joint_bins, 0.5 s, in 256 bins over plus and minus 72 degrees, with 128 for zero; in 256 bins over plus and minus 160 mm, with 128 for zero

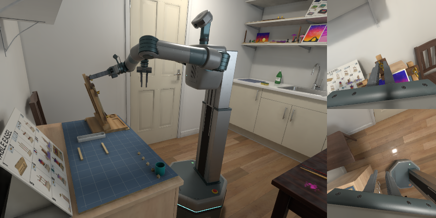R joints 117 76 -121 138 90 -82 -15, 394 -379 1016, 0 0 -100, -97 26 0, 30. L joints 99 4 -112 92 27 -91 -82, 804 -20 1141, 94 22 -28, 15 -96 -24, 14. Torso joints 764. Base. Camera 721 1193 1324, -30 -90 -31, -95 30 5

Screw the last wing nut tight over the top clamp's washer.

128 128 128 128 128 128 128 60 133 125 121 128 133 132 104 0 128 128 128 128
